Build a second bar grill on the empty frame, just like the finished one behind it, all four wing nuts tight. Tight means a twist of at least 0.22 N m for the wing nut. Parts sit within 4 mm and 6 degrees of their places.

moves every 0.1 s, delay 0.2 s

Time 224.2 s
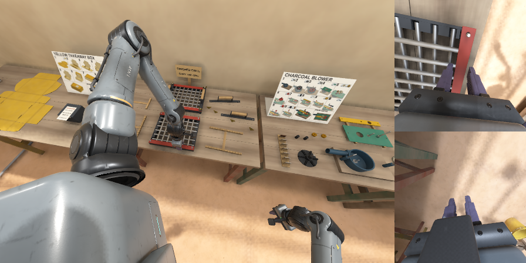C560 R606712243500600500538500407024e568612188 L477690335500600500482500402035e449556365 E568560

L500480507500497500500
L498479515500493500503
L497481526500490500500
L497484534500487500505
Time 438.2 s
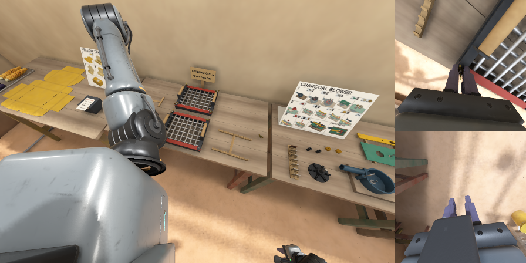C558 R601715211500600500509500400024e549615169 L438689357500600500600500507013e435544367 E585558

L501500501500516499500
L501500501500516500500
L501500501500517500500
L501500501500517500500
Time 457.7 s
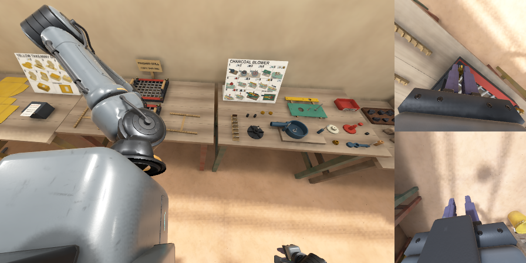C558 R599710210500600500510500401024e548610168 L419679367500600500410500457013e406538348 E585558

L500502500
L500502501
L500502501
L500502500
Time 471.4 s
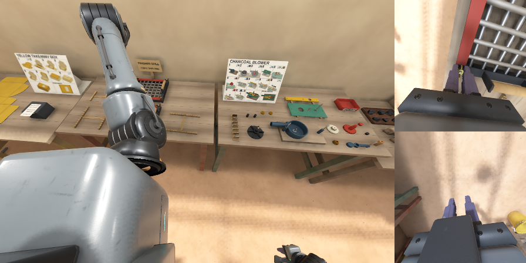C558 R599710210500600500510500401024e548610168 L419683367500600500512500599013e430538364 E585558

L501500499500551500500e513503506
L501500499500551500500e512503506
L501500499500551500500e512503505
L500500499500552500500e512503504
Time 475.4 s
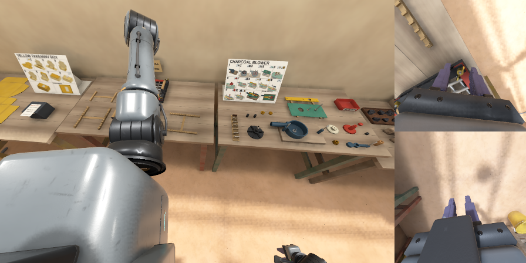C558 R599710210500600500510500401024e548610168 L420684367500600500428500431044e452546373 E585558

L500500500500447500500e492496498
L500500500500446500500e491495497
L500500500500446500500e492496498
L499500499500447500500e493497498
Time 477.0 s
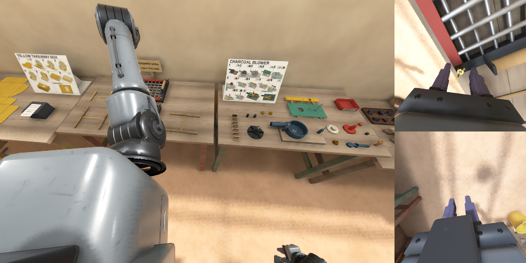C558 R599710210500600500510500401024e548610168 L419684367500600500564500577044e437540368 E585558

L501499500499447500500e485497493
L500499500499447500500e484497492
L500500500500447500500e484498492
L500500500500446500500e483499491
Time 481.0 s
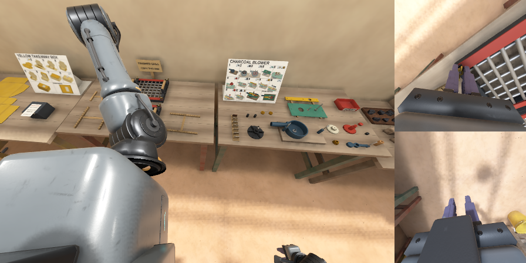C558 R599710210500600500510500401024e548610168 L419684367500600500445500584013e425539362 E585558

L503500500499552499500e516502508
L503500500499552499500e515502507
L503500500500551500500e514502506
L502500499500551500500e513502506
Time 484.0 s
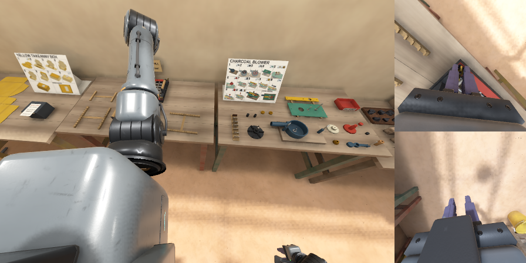C558 R599710210500600500510500401024e548610168 L420683367500600500413500450013e452546373 E585558

L500500500
hold
hold
L500501500500496500500
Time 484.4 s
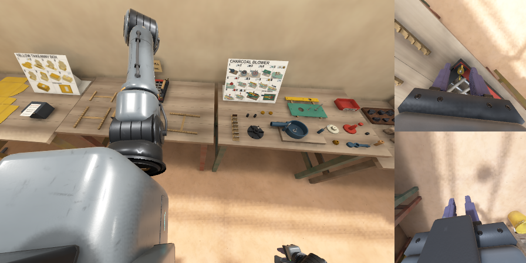C558 R599710210500600500510500401024e548610168 L420683367500600500413500450044e452546372 E585558

L501501500500489500500
L501501500500476500500
L500500500500459500500
L499500500500449500500
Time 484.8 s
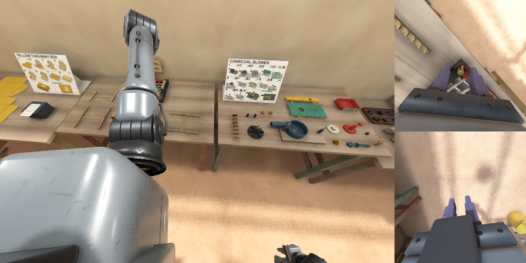C558 R599710210500600500510500401024e548610168 L420683367500600500416500446044e452546373 E585558

L499500500500447500500
L500500500500447500500e492495498
L500500500500447500500e491495498
L500500499500446500500e492496498
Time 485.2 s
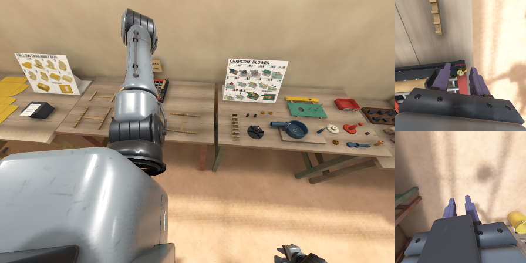C558 R599710210500600500510500401024e548610168 L420684368500600500473500404044e450545372 E585558

L500500499500446500500e493496498
L500500500500447500500e492496497
L500500500500447500500
L500499500500446500500
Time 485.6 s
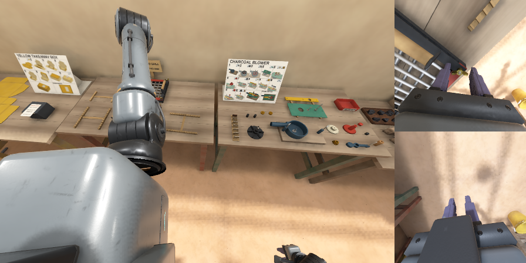C558 R599710210500600500510500401024e548610168 L420684367500600500552500415044e446544371 E585558

L500499500500446500500
L500500500500447500500
L500500500500447500500e488496496
L501500500500446500500e486495495
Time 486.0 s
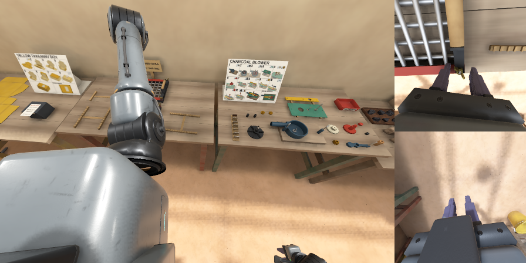C558 R599710210500600500510500401024e548610168 L419684368500600500598500479044e443542370 E585558

L500500500500446500500e487496495
L499500500500447500500e488496495
L500500500500447500500e487497494
L500500500500446500500e486497494
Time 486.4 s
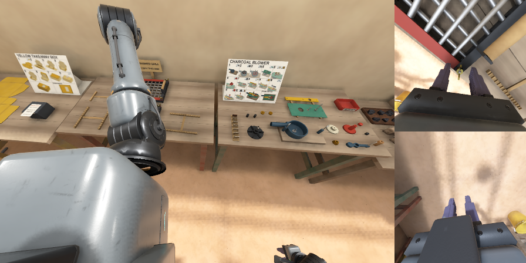C558 R599710210500600500510500401024e548610168 L420684367500600500587500549044e437541368 E585558

L500500500500446500500e486497493
L500500500500447500500e485497493
L500500499499447500500e484498492
L500500500500447500500e483498492
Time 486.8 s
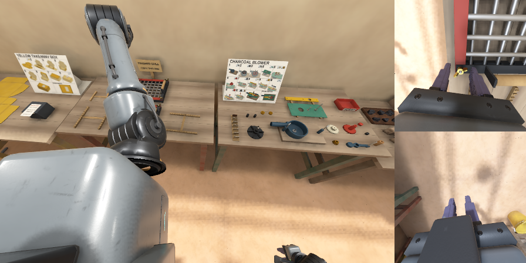C558 R599710210500600500510500401024e548610168 L419684367500600500514500599044e431539365 E585558

L501500500500447500500e482500491
L500500500500446500500
L500500500500446500500
L500500500500447500500
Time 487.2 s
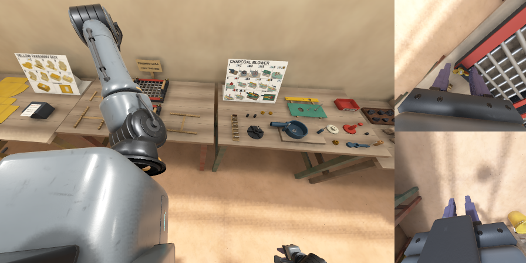C558 R599710210500600500510500401024e548610168 L420684367500600500446500584044e424539361 E585558

L500500500500447500500
L500500500500446500500
L499500500500446500500
L499500500500459500500e481505487
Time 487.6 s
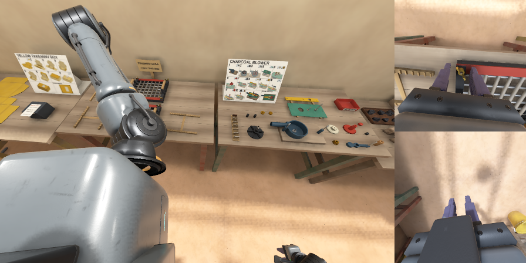C558 R599710210500600500510500401024e548610168 L420684367500600500400500509044e416539357 E585558

L500499500500481500500
hold
hold
L500500500500500500460
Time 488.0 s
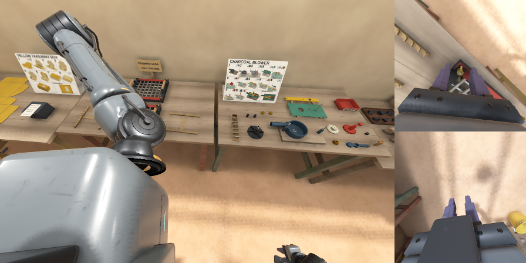C558 R599710210500600500510500401024e548610168 L420684367500600500412500453044e409541352 E585558

L500501500500500500460
L500500500500500500460
hold
hold
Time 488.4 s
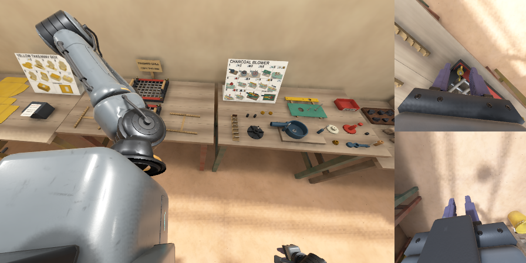C558 R599710210500600500510500401024e548610168 L420684367500600500412500452044e409541352 E585558

hold
hold
L500500500500500500464
hold
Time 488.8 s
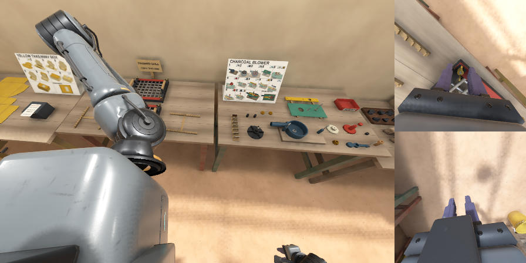C558 R599710210500600500510500401024e548610168 L420684367500600500412500452029e409541352 E585558

hold
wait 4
L501500501500522500500
L501500501500544500500
L501501501500551500500
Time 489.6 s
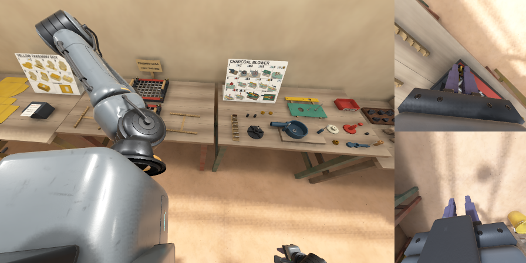C558 R599710210500600500510500401024e548610168 L420684367499600500412500452013e409541352 E585558

L501501501500551500500
L501500501500551500500
L502500501500552500500
L502500501499552500500
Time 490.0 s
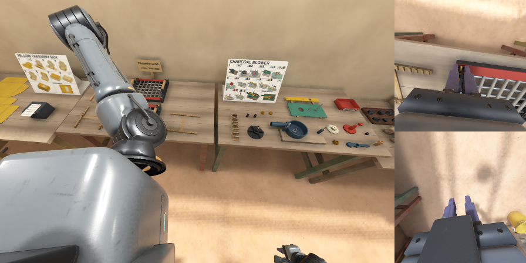C558 R599710210500600500510500401024e548610168 L419684367500600500401500512013e417539357 E585558

L502500501499551500500
L502500501500551500500e515501508
L503500501500552499500
L503500501500552499500
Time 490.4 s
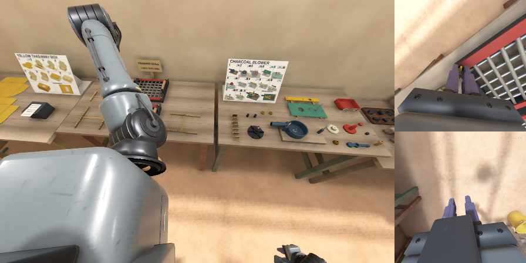C558 R599710210500600500510500401024e548610168 L419684367499600500438500578013e425539362 E585558

L503500500500551499500
L503500500500551500500
L503500500500552500500
L503500499499551499500e511502505
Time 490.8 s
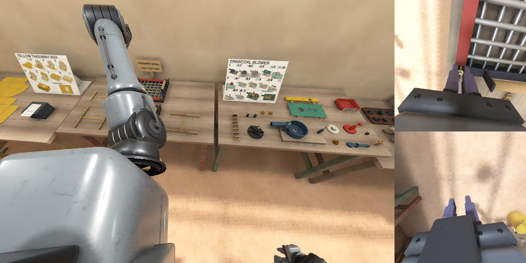C558 R599710210500600500510500401024e548610168 L419684367500600500521500598013e432539365 E585558

L503500499499551499500e510502504
L502500499499552500500e511503504
L502500498500552500500e511503504
L502500498500551499500e510503504
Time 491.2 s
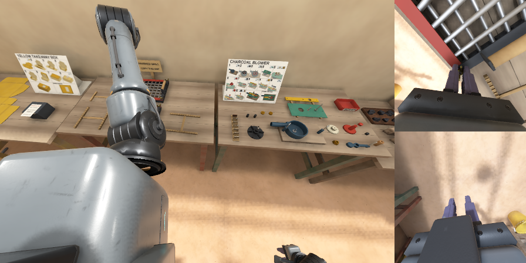C558 R599711210500600500510500401024e548610168 L419684368500600500578500563013e438541368 E585558

L502500498499551500500e510503503
L501500498499551500500e510503503
L501500498499551500500e509503503
L501500498499552500500e508503503
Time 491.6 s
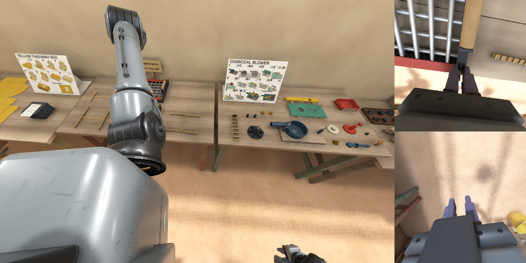C558 R599710210500600500510500401024e548610168 L419684368500600501598501480013e442542370 E585558

L500500499499552500500
L500500499499551500500
L500500499499551500500
L500500499500552500500
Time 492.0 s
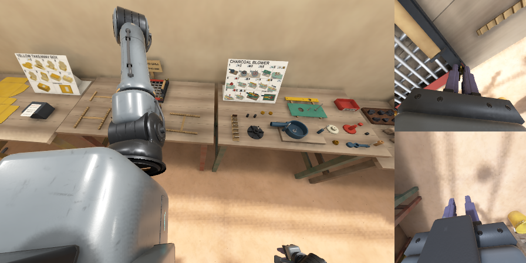C558 R599710210500600500510500401024e548610168 L420684368500600500555500416013e446544371 E585558

L500500500500552500500
L500500500500551500500
L500500500500551500500e503501501
L500500500500551500500
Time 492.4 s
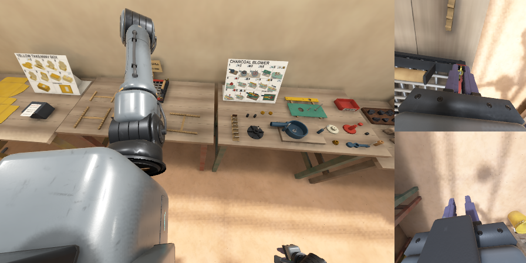C558 R599710210500600500510500401024e548610168 L420684367500600500489500401013e450545372 E585558

L500500501500548500500
L500500501500530500500
hold
L501500501500502500500
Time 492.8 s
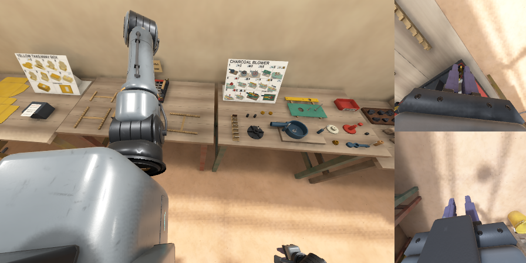C558 R599711210500600500510500401024e548610168 L420684367500600500418500443013e452547373 E585558

hold
hold
L501500501500500500531
hold
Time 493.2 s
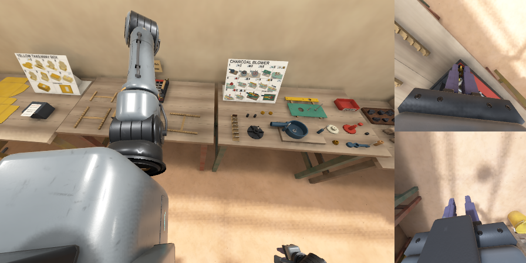C558 R599711210500600500510500401024e548610168 L420684367500600500413500451013e452547373 E585558

hold
hold
hold
hold
L499500500500498500500
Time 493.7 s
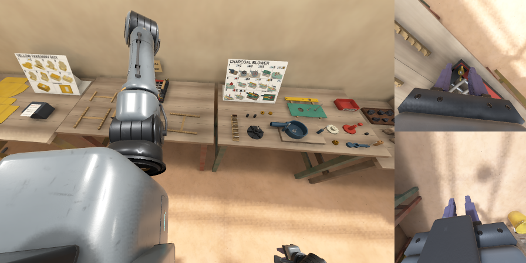C558 R599710210500600500510500401024e548610168 L420684367500600500413500451039e452547373 E585558

L499500500500492500500
L500500499500483500500
L500500499500469501500
L500500500500457500500
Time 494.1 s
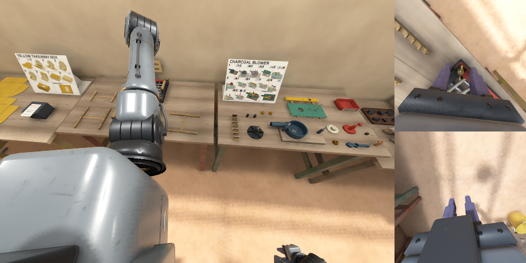C558 R599710210500600500510500401024e548610168 L420684367500600500416500447044e452547373 E585558

L500500500500452500500e493496498
L499499500500451500500e492495497
L500499500500451500500e493496498
L500500500500451500500e494497498
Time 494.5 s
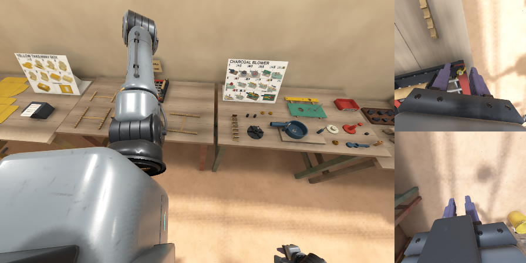C558 R599710210500600500510500401024e548610168 L420684367500600500459500409044e450546372 E585558

L500500500500451500500e494497498
L501501500500451500500e494497498
L500500500500451500500e493496498
L500500500500451500500
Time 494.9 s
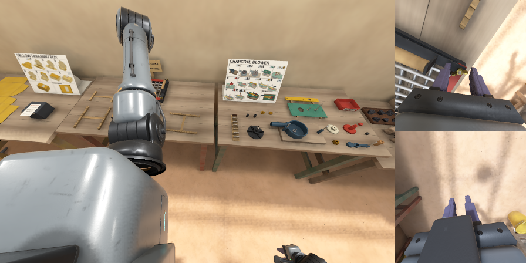C558 R599710210500600500510500401024e548610168 L420684367500600500533500405044e447544371 E585558

L500500500500451500500
L500500500500451500500
L500500500500451500500
L500500500500451501500e489496496
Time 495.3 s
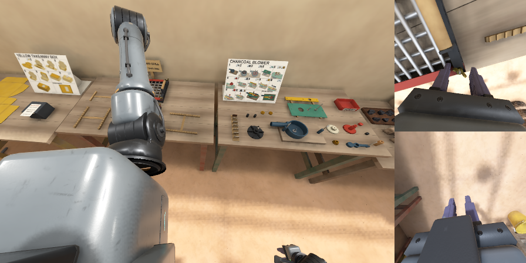C558 R599710210500600500510500401024e548610168 L419684367500600500583500445044e444543370 E585558

L500500501500451501500e488495495
L500500500500454500500
L500500500500471500500
hold
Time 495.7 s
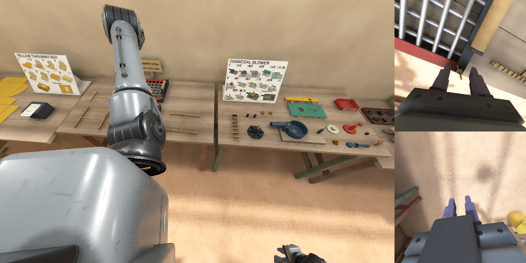C558 R599710210500600500510500401024e548610168 L419684367500600500597500526044e440541369 E585558

L501500500500499500500
L500500500500500500460
L500500500500500500460
L500500500500501500460
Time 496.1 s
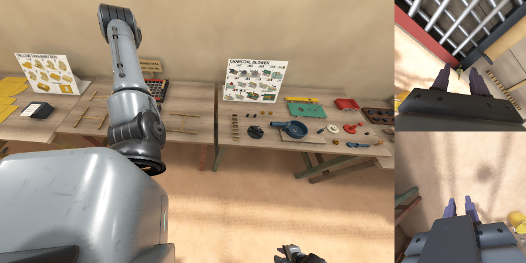C558 R599710210500600500510500401024e548610168 L420684367500600500587500550044e438540368 E585558

hold
L500500500500500500500
L500500500500500500471
hold
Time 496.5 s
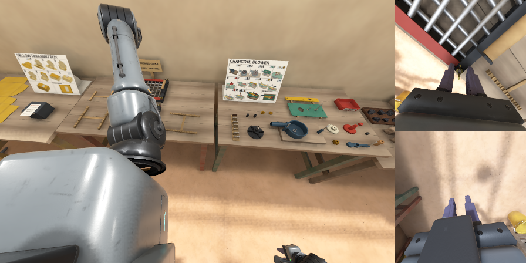C558 R599710210500600500510500401024e548610168 L420684367500600500587500549029e439540368 E585558

hold
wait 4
L501500501500507500500
L501500501500513500500
L501500501500516500500
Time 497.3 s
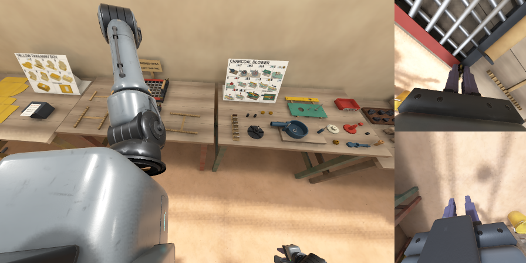C558 R599710210500600500510500401024e548610168 L419684367500600500587500549013e439541368 E585558

L501500501500516500500
L501500501500516500500
L501500501500517499500
L501500501500517499500
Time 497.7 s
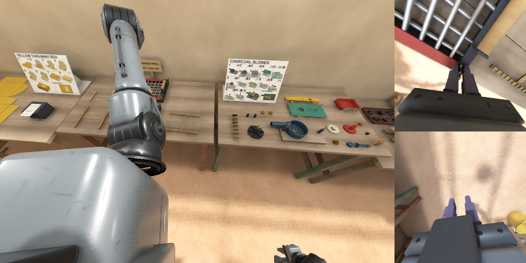C558 R599710210500600500510500401024e548610168 L419684367499600500596501529013e440541369 E585558

L501500501500516500500
L501500501500516500500
L501500501500516500500
L501500500500516500500
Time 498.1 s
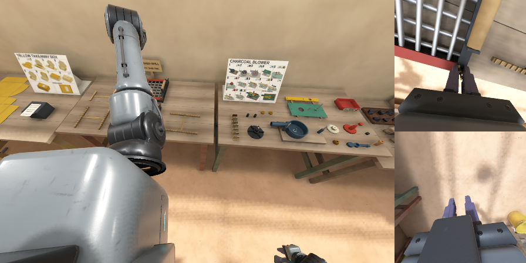C558 R599710210500600500510500401024e548610168 L419684367499600499600501502013e442542369 E585558

L501500500500516499500
L502500500500516499500
L502500500500516500500e499499500
L502500500500512500500
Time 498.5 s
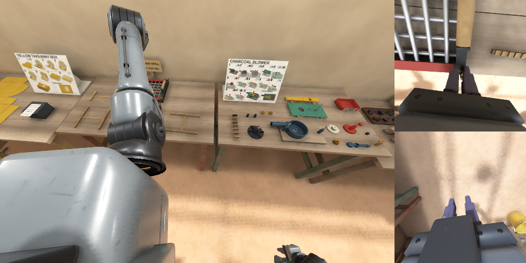C558 R599710210500600500510500401024e548610168 L419684367500600500598500478013e443542370 E585558

L501500500500508499500
L501500500500507499500
L501500500500506500500
L501500500500506500500
